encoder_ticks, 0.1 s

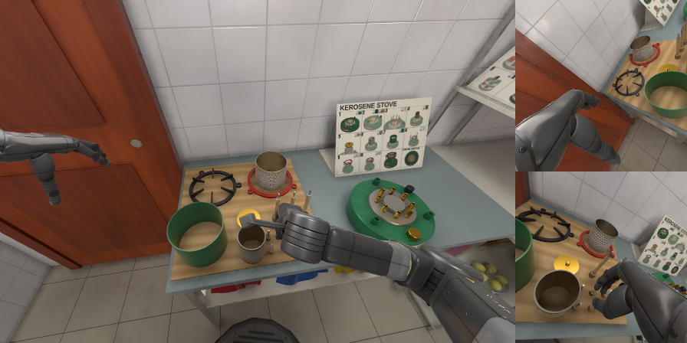R joints 45 24 -70 131 16 -107 85, 347 -27 125, 2 12 -99, 100 -9 1, 13, tips 15 33 124, 24 61 125, 6 61 125, -10 40 66, -22 39 60. L joints -1 67 39 123 83 -96 7, 332 417 313, 1 0 -100, -97 26 -1, 96, tips 15 12 123, 21 -106 124, 4 -106 125, -13 -107 122, -28 -104 102. Torso joints 387. Base. Head 5 45. Camera 71 10 632, 70 6 -71, 9 -100 0
2558,2324,1252,3536,2232,831,3018,13,15,33,124,24,61,125,6,61,125,-10,40,66,-22,39,60,2035,2814,2487,3450,2990,957,2126,96,15,12,123,21,-106,124,4,-106,125,-13,-107,122,-28,-104,102,387,0,0,2048,2105,2561

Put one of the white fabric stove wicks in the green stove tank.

2518,2297,1203,3507,2161,843,3053,14,15,32,124,24,62,125,6,62,125,-10,40,66,-21,39,60,2035,2814,2486,3451,2990,958,2128,96,15,12,123,21,-106,124,4,-106,125,-13,-107,122,-28,-104,102,387,0,0,2048,2105,2561
